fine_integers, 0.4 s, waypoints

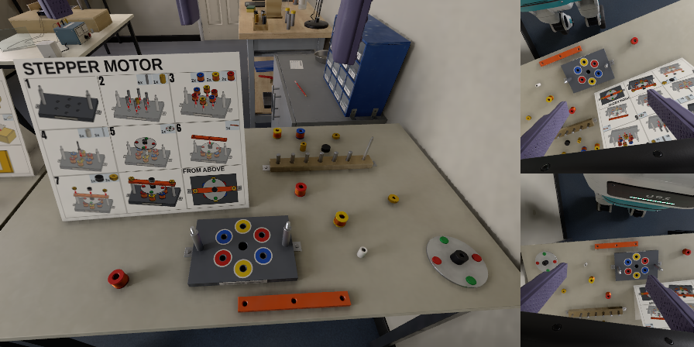R 294 -80 488, 0 0 -100, 0 100 0, 128. L 397 191 475, 0 0 -100, 0 100 0, 128. Base. Head 9 46. Camera 149 12 526, 69 11 -72, 16 -99 0
29420,-8039,48761,6,31400,23,12800,39710,19050,47546,-38,31397,-2,12800,0,0,0,1627,8022

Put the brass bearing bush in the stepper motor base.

29430,-7960,48780,0,31419,5,12800,39699,19140,47541,-30,31414,-19,12800,9700,899,1987,1629,8025
